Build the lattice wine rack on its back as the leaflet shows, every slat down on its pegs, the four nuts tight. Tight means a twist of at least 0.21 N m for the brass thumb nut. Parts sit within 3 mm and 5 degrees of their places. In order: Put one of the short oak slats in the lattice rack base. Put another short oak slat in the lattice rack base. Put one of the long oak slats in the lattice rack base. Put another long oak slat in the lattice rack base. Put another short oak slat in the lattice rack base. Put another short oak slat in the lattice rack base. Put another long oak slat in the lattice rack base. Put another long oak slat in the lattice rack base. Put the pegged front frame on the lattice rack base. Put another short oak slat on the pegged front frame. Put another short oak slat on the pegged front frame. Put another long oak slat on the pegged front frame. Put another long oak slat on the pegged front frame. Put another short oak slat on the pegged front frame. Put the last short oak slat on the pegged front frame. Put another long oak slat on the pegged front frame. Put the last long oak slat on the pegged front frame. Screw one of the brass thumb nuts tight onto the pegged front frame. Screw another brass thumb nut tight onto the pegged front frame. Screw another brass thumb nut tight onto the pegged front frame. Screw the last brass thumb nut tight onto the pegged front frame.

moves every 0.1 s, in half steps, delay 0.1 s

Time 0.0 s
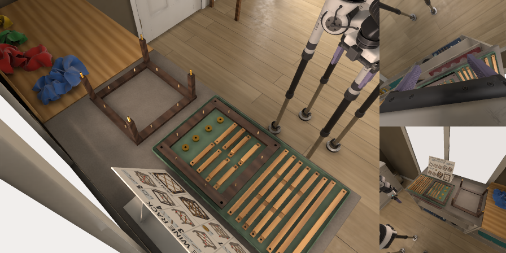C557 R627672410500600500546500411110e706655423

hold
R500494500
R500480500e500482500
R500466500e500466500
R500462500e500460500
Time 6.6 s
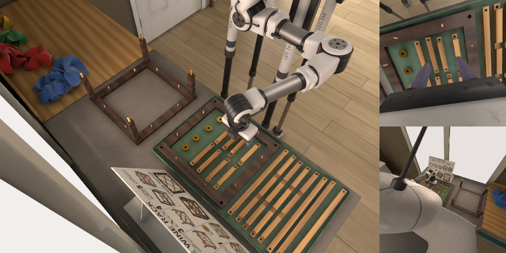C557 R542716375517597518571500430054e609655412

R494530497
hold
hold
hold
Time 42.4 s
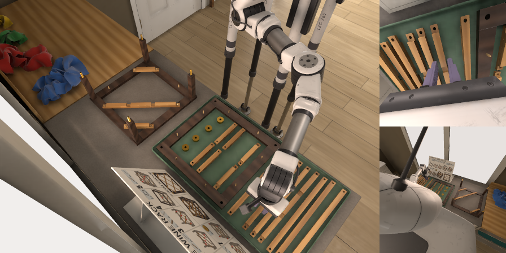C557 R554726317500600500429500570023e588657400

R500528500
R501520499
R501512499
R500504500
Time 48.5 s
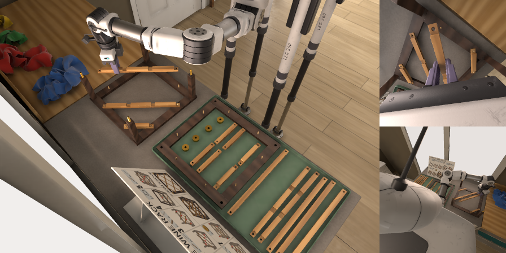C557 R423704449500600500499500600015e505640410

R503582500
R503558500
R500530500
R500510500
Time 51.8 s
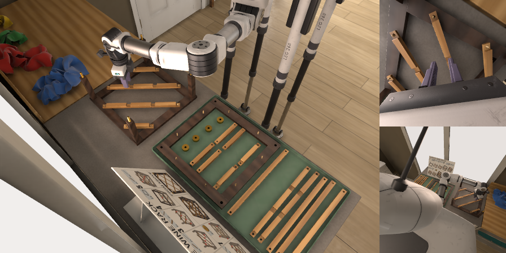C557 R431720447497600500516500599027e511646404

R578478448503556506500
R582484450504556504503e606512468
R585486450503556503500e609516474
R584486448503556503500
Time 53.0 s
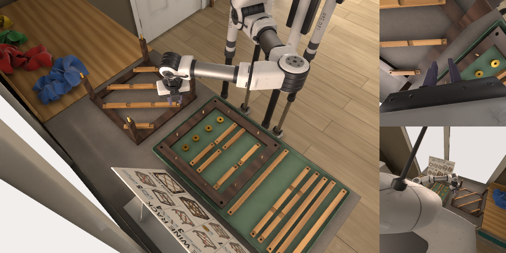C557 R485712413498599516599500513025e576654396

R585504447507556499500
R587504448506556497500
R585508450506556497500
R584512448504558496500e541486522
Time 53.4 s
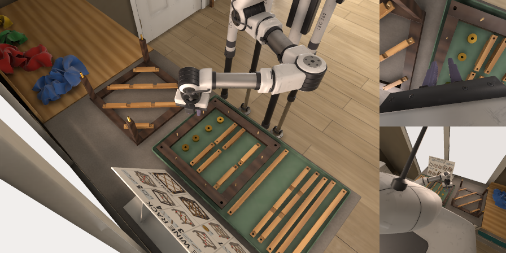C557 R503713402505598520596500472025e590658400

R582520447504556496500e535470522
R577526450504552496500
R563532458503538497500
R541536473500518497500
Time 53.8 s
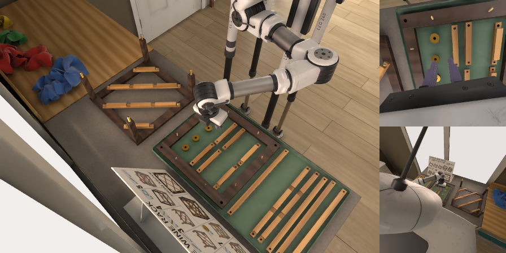C557 R521717390516597519577500436025e598656405

R523530486
hold
R501502499
hold
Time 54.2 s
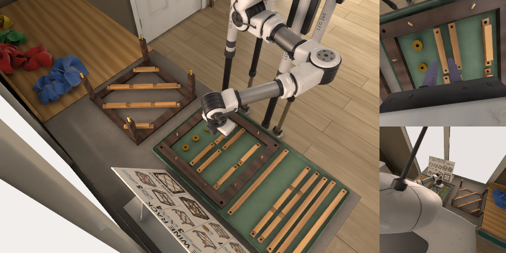C557 R527723387518597518571500430025e601658406

hold
R500512500
R501526501
R503536500
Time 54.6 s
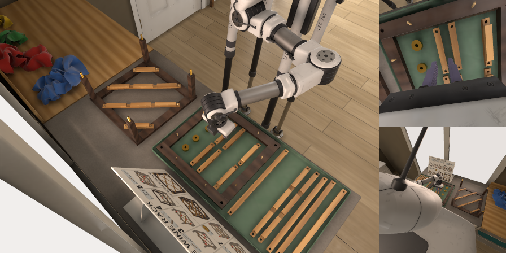C557 R527724386518597518571499430025e601659406

R501538499
R501532499
R499524501
R500512500
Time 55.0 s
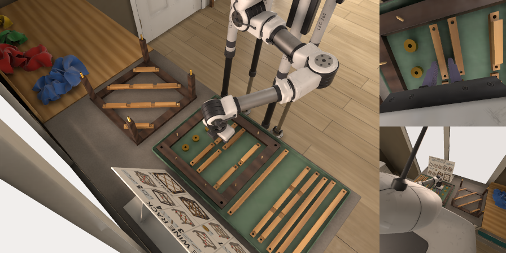C557 R528732386518597518571500430025e601662406

R500504500
hold
R500500500500500500475
hold
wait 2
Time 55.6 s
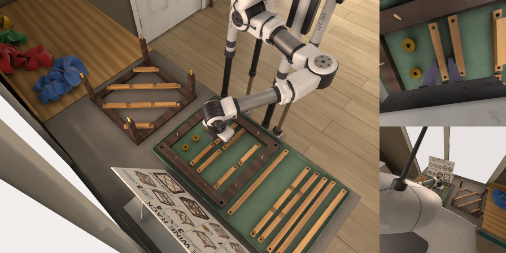C557 R528733386518597518571499430025e601663406

hold
hold
R500498500
R500490500
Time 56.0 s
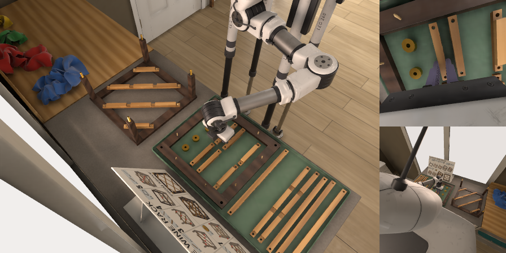C557 R528733386518597518571499430015e601663406

R500478503
R499460501
R499446499
R500442500
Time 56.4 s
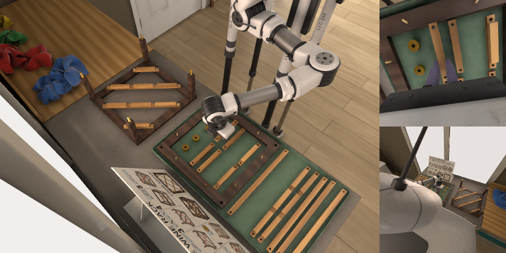C557 R527726387518597518571499430015e601661406

R500448500
R500462500
R500476500
R500488500
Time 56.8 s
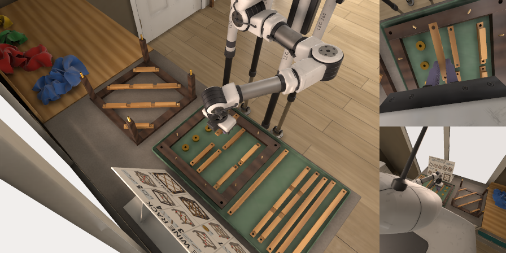C557 R528716387518597518571499430015e602655407

hold
hold
hold
R501464499
R501426501e499436510
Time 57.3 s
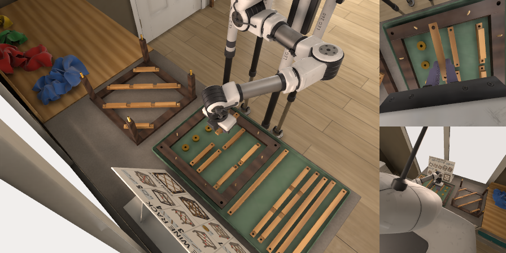C557 R528715386518597518571499430015e602654407

R489412514500492500500e491420511
R471416531500482500500e487438507
R450430546501472501500e475458497
R433446557503468500500e466460491
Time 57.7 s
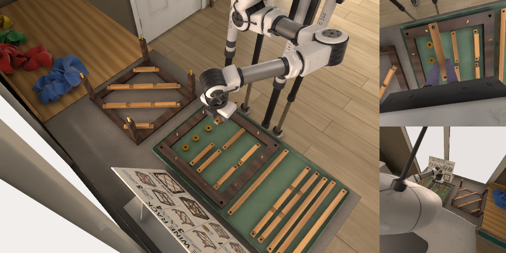C557 R525698390517597518576499435015e600641409

R426458564500466500500e458470486
R424466569500466500500e458484483
R424476572501466501500e456484484
R426484573501466501500e455476488
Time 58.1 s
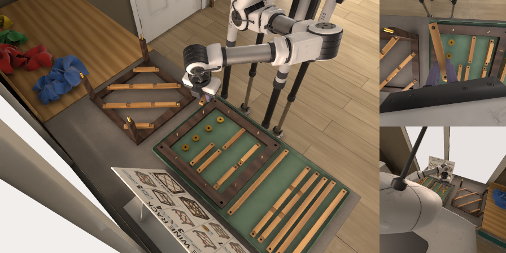C557 R510688403512597522590499455015e592634406

R424490574501466501500e451484484
R422498574501466501500e444510474
R422508574501466501500e438520471
R427520569499468501500e439508478
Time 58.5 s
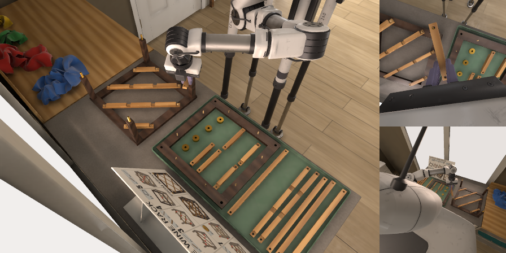C557 R493686420506597525598499480015e580632402

R443544553499474501500e453506484
R463572536501482501500e465516487
R481592518501490501500e477532486
R493602504e487542484
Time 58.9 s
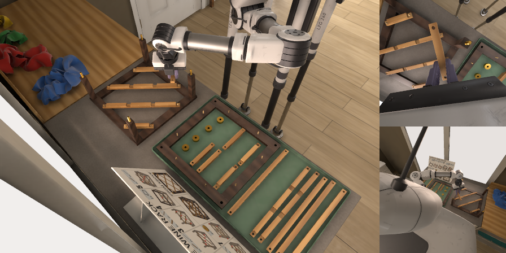C557 R481695432501597525600499499015e569634399

R499602501
R500594500
R503574500
R503554500
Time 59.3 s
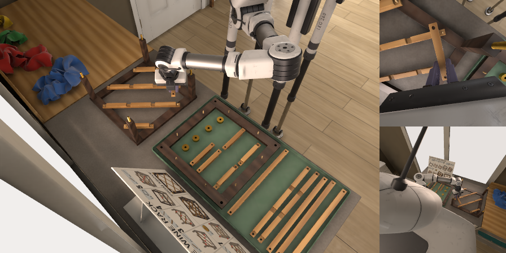C557 R480717433500597525600500501015e566644395

R503530500
hold
hold
hold
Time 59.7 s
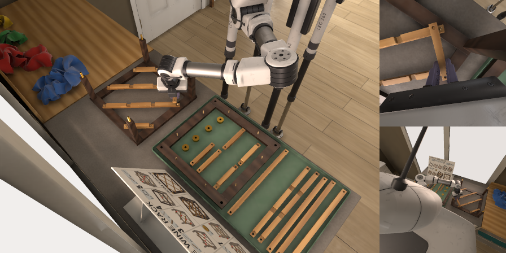C557 R480724433500597525600500501015e565647394

hold
R511502503
R523504506
R518504504
hold
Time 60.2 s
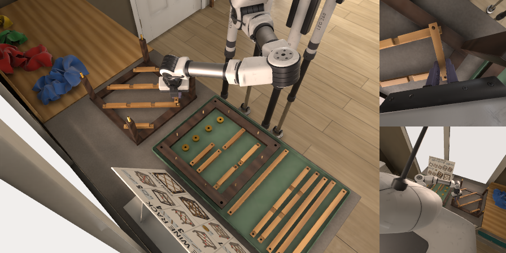C557 R483725433500597525600500501015e568647395

hold
hold
R500510500
R500520500
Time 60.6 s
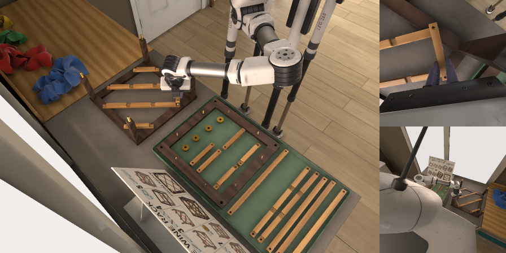C557 R483725434500597525600500501015e568647395

R501522499
R500516497
R501508499
R503502503
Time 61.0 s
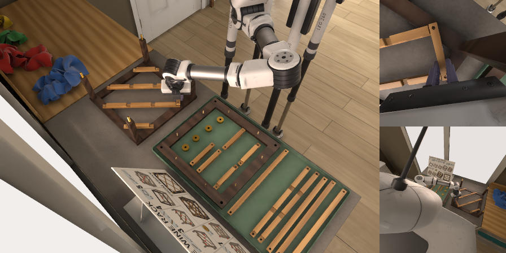C557 R484729433500597525600500501015e568649395

R501502504
hold
R499502501
R497504500
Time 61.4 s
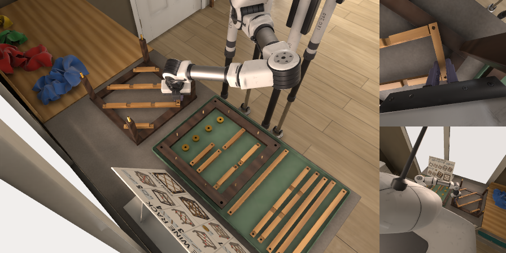C557 R484729433500597525600500500015e568649394

R500506500
R503508500
hold
hold
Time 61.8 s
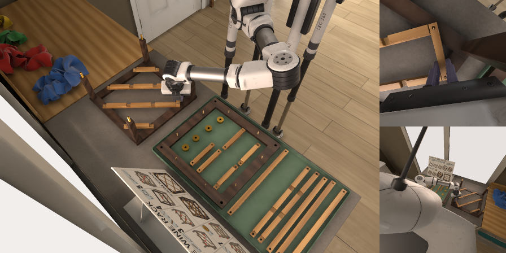C557 R483730433500597526600500501015e568650394

R501504501499502499514
R501504501499502499512
hold
R500502500
R501496499
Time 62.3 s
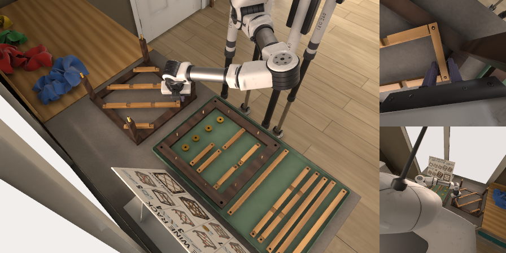C557 R483731434500597525600500500027e567650394

R503470492500504500500
R507444479500508500500
R516442451500518500500
R526454421500528500500
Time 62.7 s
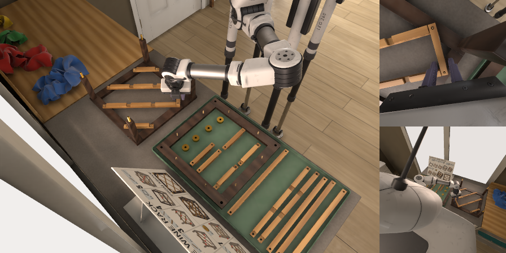C557 R484724431501597525600500497027e569647395

R530470405500534500500
R532482404500534500503
R531490403500532500500
R528494403500532500500
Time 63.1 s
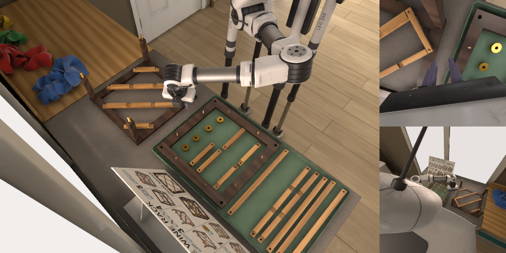C557 R490717412506597524597500474027e576646397

R528500400500532500500
R531506400499534499495
R533508400499534499500
R532510401499532499500
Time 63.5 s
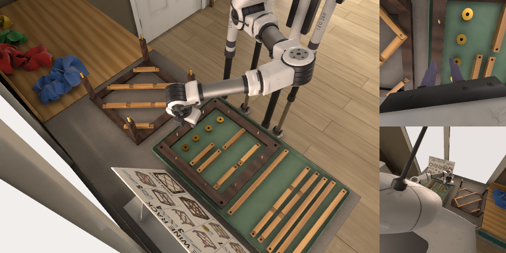C557 R497717391512597523587500451030e577649397

R529518404499530499505
R526524410499528499500
R519526431500520500500
R513524456
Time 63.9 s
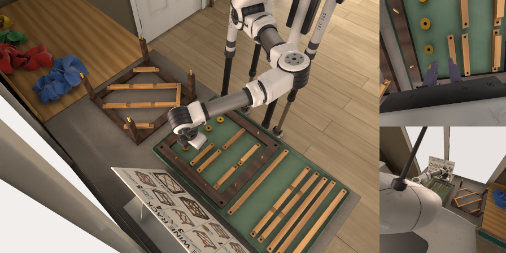C557 R503720370518596520574500433025e575652396

R504516479497502500500
R500506494
hold
hold
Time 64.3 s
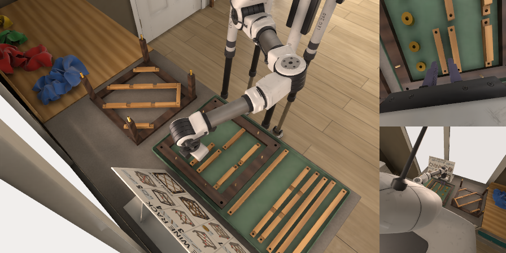C557 R505723364518597519571500430025e573654395

hold
hold
R499512501
R497522503
R497530503
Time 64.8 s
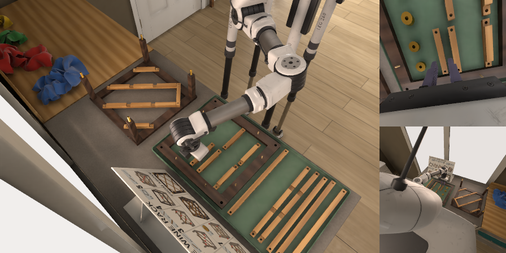C557 R505724364518597518571500430025e573654395

R499532501
R499530501
R500522500
R500512500
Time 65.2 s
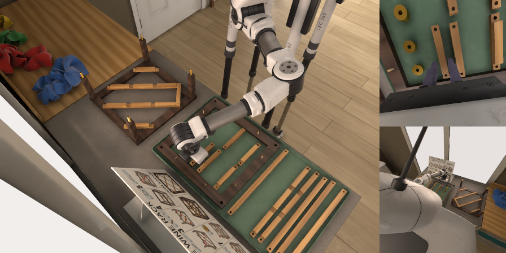C557 R504731365518597518571500430025e573658395

hold
R500500500
R500500500500500500475
hold
hold
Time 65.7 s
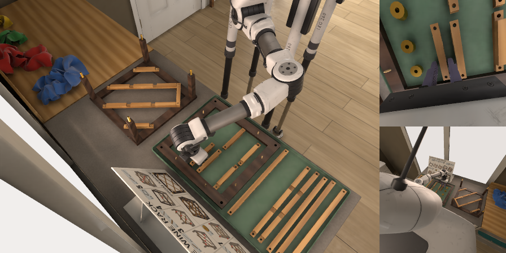C557 R504732365518597518571500430025e573659394

hold
hold
hold
R500498500
R501490499
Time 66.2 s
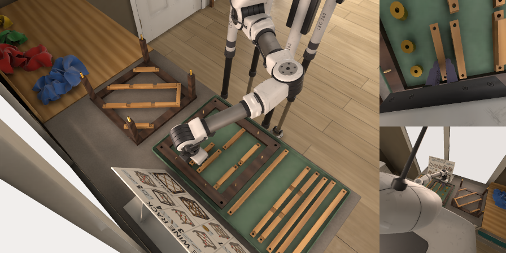C557 R504732365518597518571500430015e573659394

R501478499
R500460500
R500444500
R499440501
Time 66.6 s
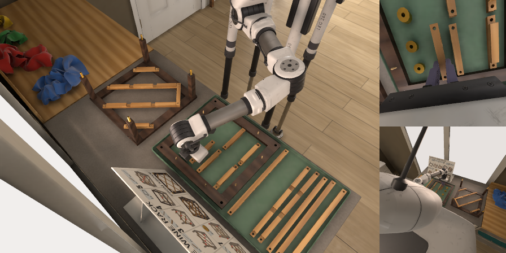C557 R504726365518597518571500430015e573656395

R497446500
R499462501
R500478500
R500490500
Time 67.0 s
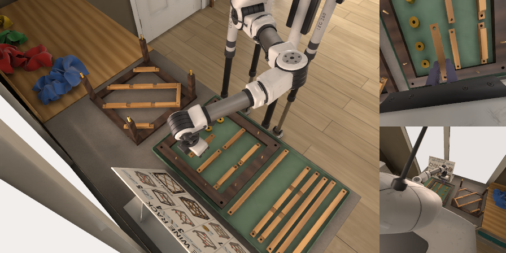C557 R504716365518597518571500430015e573651395

hold
hold
R480470514500496500500e486478500
R457442531500492500500
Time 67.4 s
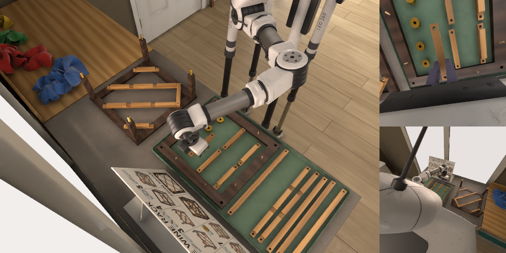C557 R504714365518597519572500430015e573650396

R437440545500486500500
R425452552500480500500
R415458556500480500500
R412462559500480500500
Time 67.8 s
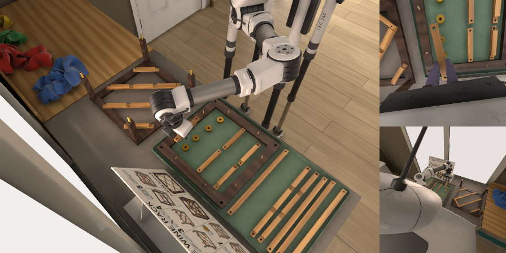C557 R489702375516597520579499439015e566643395

R410468560500478500500
R410474560501478501500
R412476559501480501500e436486504
R412474559500480500500e432482508
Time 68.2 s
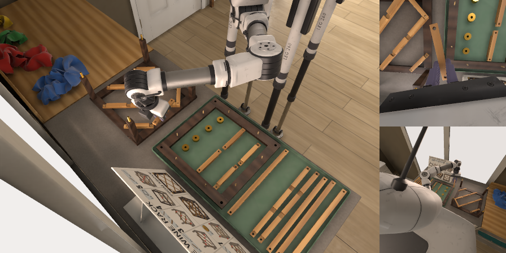C557 R470695388513597523588500453015e552640395

R409476561500480500500e429484511
R408482560501480501500e426490514
R406484559501480501500
R405484557499478501500
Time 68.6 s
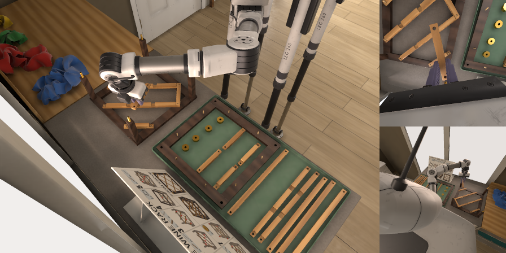C557 R450691402509597525594500467015e536637398

R405486560499478501500
R405490563500480500500
R406492561500480500500
R406494561499480501500
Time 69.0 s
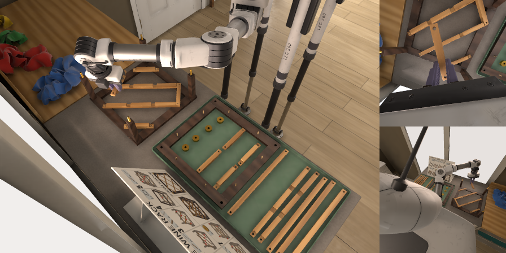C557 R429688415506597525598499482015e518636403

R406500561500480503500
R409510561501480501500
R416532554500484500500e429518547
R429554545499490501500e439526541
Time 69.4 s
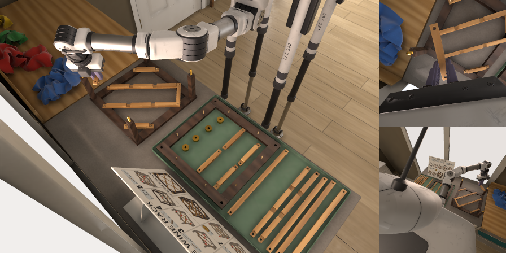C557 R409689429502596526600499497015e501638413

R459582524e466538517
R489602506
R503608497
R503604497
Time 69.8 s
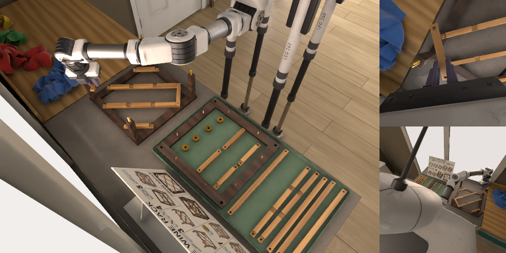C557 R402708433500597526600500500015e492646418

R501582501
R501558501
R501530499
R501510499
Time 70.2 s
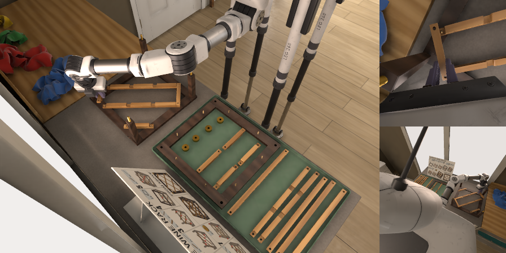C557 R402724433500597526600500500015e492655416

hold
hold
R510502499
R520504497
R517504497500498500500
